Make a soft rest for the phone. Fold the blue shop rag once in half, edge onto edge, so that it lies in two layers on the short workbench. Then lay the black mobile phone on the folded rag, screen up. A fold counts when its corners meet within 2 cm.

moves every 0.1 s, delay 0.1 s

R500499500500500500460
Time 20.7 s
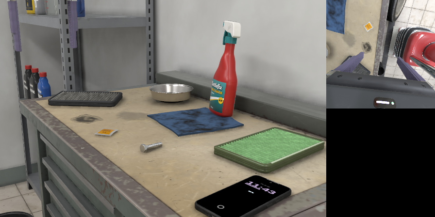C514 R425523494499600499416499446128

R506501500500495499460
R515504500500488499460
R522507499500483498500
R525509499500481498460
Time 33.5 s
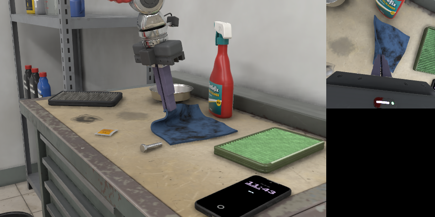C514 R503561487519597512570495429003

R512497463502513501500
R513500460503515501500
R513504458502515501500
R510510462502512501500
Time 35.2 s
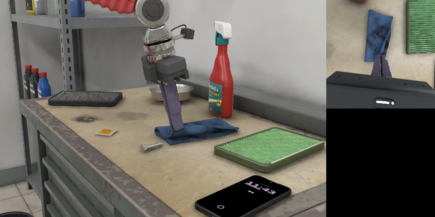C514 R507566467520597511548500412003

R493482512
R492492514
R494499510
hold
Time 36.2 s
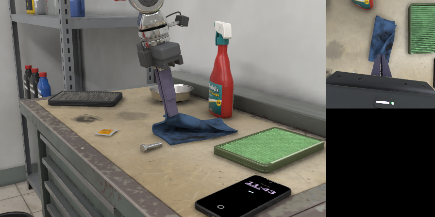C514 R505560472520597511548500412003

R506517490
R503516492
R502515494
R501509496
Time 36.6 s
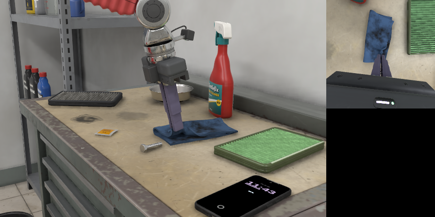C514 R507568467519598511548500412003

hold
hold
hold
R500499500500500500519
hold
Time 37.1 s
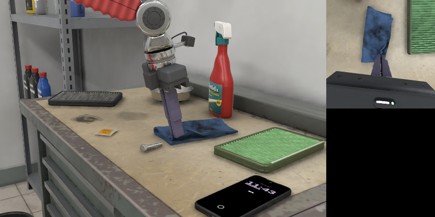C514 R508571466520597511548500412003

hold
hold
hold
hold
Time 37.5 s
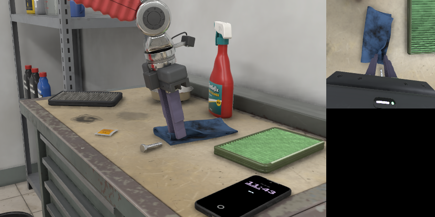C514 R508571466520597511548500412022

R501493500
R502484498
R509479500500501499506
R520482504501504497500
R531489511502506495500
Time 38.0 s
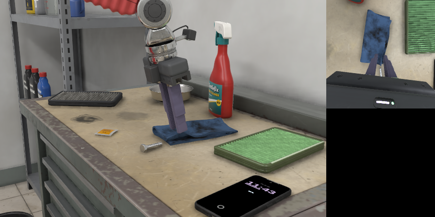C514 R509566466520597511547500412022

R540494515503508494500
R543498518503508494500
R544500518503508493500
R538499516502507493500
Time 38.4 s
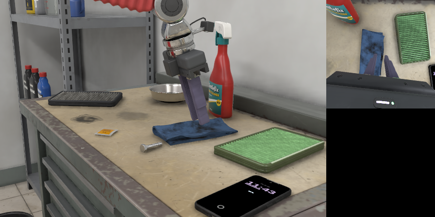C514 R524563471528595511538500408028

R530499512502506495500
R519499507501504496500
R509500503501502498500
hold
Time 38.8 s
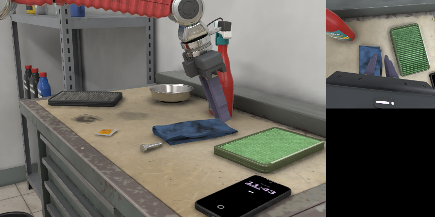C514 R536564476535593511530500405028

hold
R499498500
R499500500
R499506502
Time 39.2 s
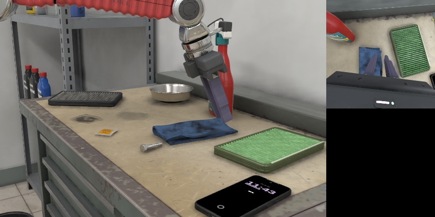C514 R537564477535593511530500405028

R499514503
R499516503
R499514502
R499511502
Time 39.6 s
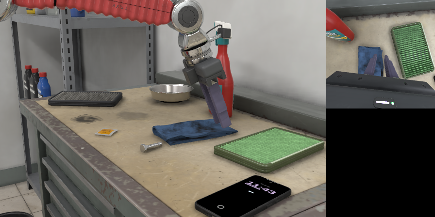C514 R536568477535593511530500405028

R499510501
R500505500
R500501500
hold
